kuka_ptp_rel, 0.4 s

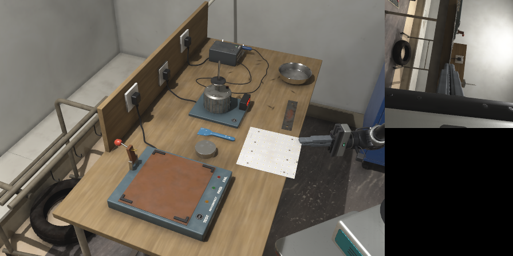R joints 44 102 10 46 -118 -96 122, 544 -100 1, 33 94 0, 0 0 100, 1. Torso joints 206. Camera -278 692 966, 70 -29 -65, -38 -93 1

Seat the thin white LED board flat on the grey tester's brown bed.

PTP_REL {A1 7.26, A2 -7.84, A3 -0.09, A4 25.37, A5 5.30, A6 9.87, A7 -15.82}
GRIP(0.0)
